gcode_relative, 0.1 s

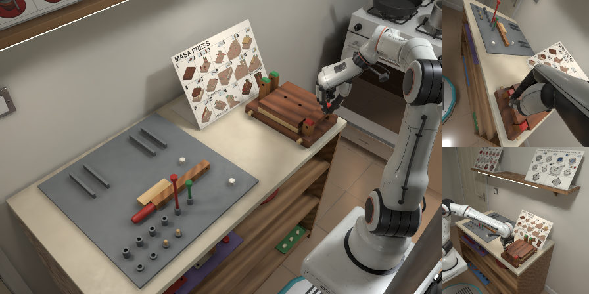R 451 -287 160, -2 -5 -100, 71 70 -5, 0, tips 21 60 176, 23 75 178, 9 64 91, -14 60 81, -31 59 73. Base. Camera -71 762 1070, 50 -50 -71, -70 -72 1

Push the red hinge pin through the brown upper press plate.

G91 G1 X1.2 Y14.3 Z6.3 A-0.3 B2.5 C-2.4 S11.4
M100 (thumb) -0.6 -8.3 0.8
M100 (index) -1.0 8.3 1.1
M100 (middle) 0.0 -0.4 3.0
M100 (ring) 0.1 -0.7 2.3
M100 (little) 0.2 -1.5 3.1
